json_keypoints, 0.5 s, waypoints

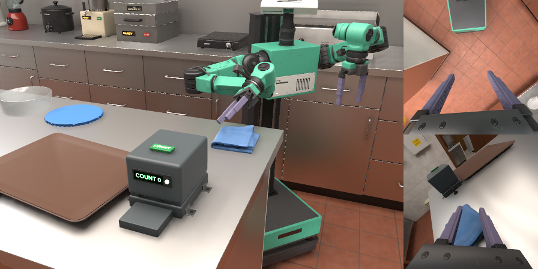R 435 -484 66, 36 -83 -43, -85 -11 -52, 40. L 451 -4 63, 0 0 -100, 0 100 0, 80. Camera 1379 -964 486, -84 36 -41, 39 92 0
{"right": {"points": [391.5, -384.5, 117.7, 460.7, -480.7, 82.0, 409.4, -487.0, 50.8]}, "left": {"points": [451.3, -3.8, 183.1, 451.1, 46.4, 63.2, 451.2, -53.6, 63.0]}}

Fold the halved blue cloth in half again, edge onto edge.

{"right": {"points": [448.8, -383.9, 155.8, 481.9, -490.5, 99.5, 435.1, -459.8, 57.5]}, "left": {"points": [451.0, -3.7, 183.3, 450.6, 46.5, 63.4, 450.8, -53.5, 63.2]}}
